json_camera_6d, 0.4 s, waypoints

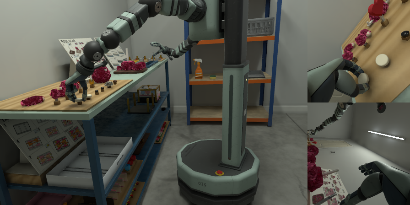R -5 -418 1813, -87 41 -27, -9 -68 -73, 81, tips 13 -10 103, 18 89 104, 3 89 105, -11 90 102. L -291 -15 879, 7 95 29, 98 -1 -21, 24, tips 13 -20 104, 20 -56 105, 5 -56 105, -9 -36 47. Base. Camera 1026, -7 -96 -28
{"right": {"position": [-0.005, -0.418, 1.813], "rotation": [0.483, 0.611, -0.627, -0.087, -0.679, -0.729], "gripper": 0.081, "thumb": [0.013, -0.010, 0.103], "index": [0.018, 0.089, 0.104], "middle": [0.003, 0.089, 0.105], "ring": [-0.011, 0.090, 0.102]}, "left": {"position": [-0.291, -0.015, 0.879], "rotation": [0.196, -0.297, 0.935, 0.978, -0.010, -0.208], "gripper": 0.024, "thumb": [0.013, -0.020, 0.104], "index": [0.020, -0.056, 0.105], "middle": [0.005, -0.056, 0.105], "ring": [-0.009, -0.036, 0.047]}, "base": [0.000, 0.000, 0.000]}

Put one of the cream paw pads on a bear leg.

{"right": {"position": [-0.005, -0.417, 1.814], "rotation": [0.483, 0.610, -0.628, -0.088, -0.680, -0.728], "gripper": 0.081, "thumb": [0.013, -0.010, 0.103], "index": [0.018, 0.089, 0.104], "middle": [0.003, 0.089, 0.105], "ring": [-0.011, 0.090, 0.102]}, "left": {"position": [-0.295, -0.091, 0.864], "rotation": [0.204, -0.286, 0.936, 0.977, -0.002, -0.214], "gripper": 0.009, "thumb": [0.015, -0.046, 0.095], "index": [0.018, -0.043, 0.100], "middle": [0.004, -0.043, 0.100], "ring": [-0.009, -0.036, 0.047]}, "base": [0.000, 0.000, 0.000]}
